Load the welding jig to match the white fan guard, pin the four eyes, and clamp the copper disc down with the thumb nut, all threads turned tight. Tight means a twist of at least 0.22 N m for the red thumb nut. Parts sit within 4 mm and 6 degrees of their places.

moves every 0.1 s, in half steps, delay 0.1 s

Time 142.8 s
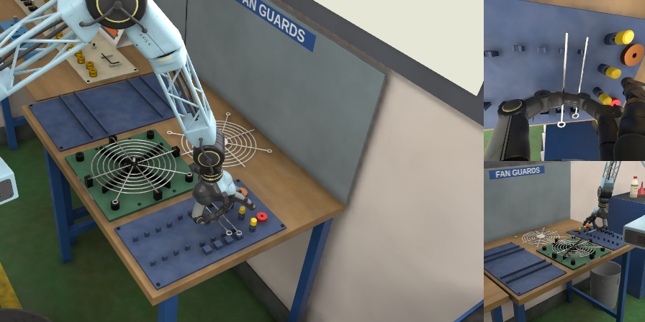C539 R513777531513599510577484562000t500489656i530606671m500505659r470606671e448605510

R442462576499438504500i500506496r500505497
R434490590499428504500i500508495r500506496
R431502592499424504500i500507495r500506496
R431500594499422504500t500501499m500497499r500505496
R429500593499424504500i500503498r500505495
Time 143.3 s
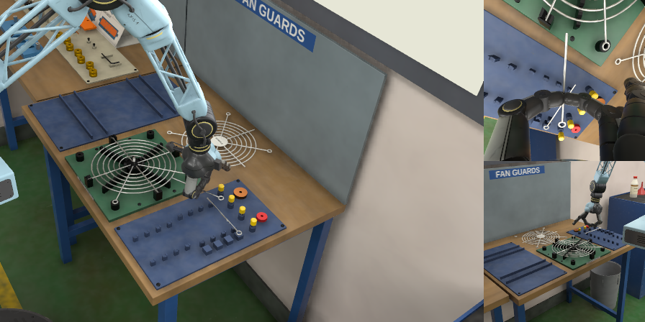C539 R497770551504599513531486594000t500489657i530613666m500507659r470615666e444601513

R431500594499424504500r500505496
R430500596499424504500r500501499
R430500596499424504500t500502500
R429500593499426504500r500498501
R429500593497424503500r500499501
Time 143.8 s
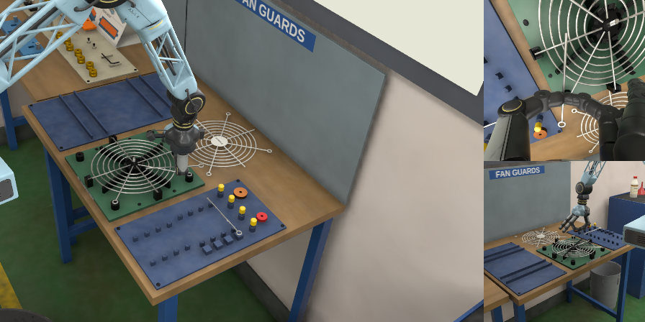C539 R479770575493599510465488593000t500489657i530616664m500506659r470616664e444604521

R431500594498424501500
R430500598498424501500
R428500595498426501500t500502499i500501499m500496498
R431500592498430500500e485520566
R436502583498434500500r500501499
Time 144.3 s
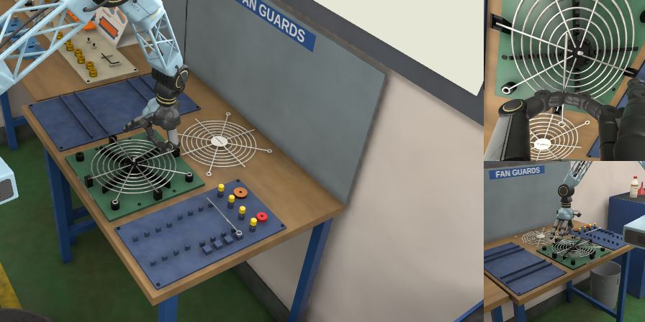C539 R461770599488599501415489551000t500489657i530616664m500506660r470616664e442609535

R448514567498446500500
R465530547498462500500
R479536528500478500500r500499500
R490528514
R497516503
